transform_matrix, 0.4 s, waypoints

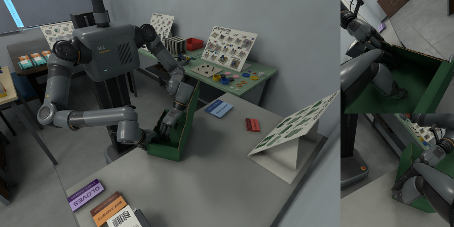R 512 -112 833, 0 0 -100, -38 92 0, 0, tips 18 38 121, 23 47 124, 6 63 123, -14 66 120. L 492 42 820, 1 2 -100, -11 99 2, 68, tips 17 -4 123, 27 -89 125, 6 -89 125, -16 -89 121. Base. Camera 1012 -361 1458, -62 48 -62, 64 77 -4
right matrix: -0.923 -0.384 0.000 0.512 -0.384 0.923 -0.001 -0.112 0.001 0.000 -1.000 0.833; gripper: 0.000; thumb: 0.018 0.038 0.121; index: 0.023 0.047 0.124; middle: 0.006 0.063 0.123; ring: -0.014 0.066 0.120
left matrix: -0.994 -0.112 0.013 0.492 -0.112 0.993 0.021 0.042 -0.015 0.019 -1.000 0.820; gripper: 0.068; thumb: 0.017 -0.004 0.123; index: 0.027 -0.089 0.125; middle: 0.006 -0.089 0.125; ring: -0.016 -0.089 0.121
base: 0.000 0.000 0.000

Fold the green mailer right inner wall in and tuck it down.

right matrix: -0.923 -0.384 0.001 0.518 -0.384 0.923 -0.001 -0.115 -0.001 -0.001 -1.000 0.832; thumb: 0.021 0.067 0.107; index: 0.022 0.028 0.114; middle: 0.006 0.055 0.121; ring: -0.014 0.063 0.119
left matrix: -0.994 -0.106 -0.010 0.490 -0.106 0.993 0.052 0.046 0.005 0.053 -0.999 0.808; index: 0.027 -0.089 0.124; middle: 0.006 -0.088 0.126
